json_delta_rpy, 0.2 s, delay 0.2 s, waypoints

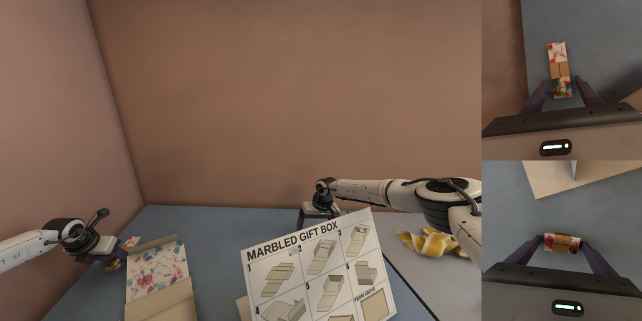R 561 -490 16, 10 -4 -99, 35 94 0, 108. L 687 276 18, 35 -12 -93, -32 -95 0, 70. Base. Camera 158 -29 583, 88 -29 -38, -31 -95 0

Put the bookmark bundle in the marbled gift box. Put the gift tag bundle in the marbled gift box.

{"right": {"position": {"x": 0.3, "y": 0.1, "z": -0.3}, "grip": 0.57}, "left": {"position": {"x": -0.2, "y": -0.4, "z": -0.3}, "rotation": {"roll": 0.0, "pitch": 0.0, "yaw": -0.5}, "grip": 0.26}, "base": {"forward": -0.6, "left": 0.0, "turn_left": 0.0}}
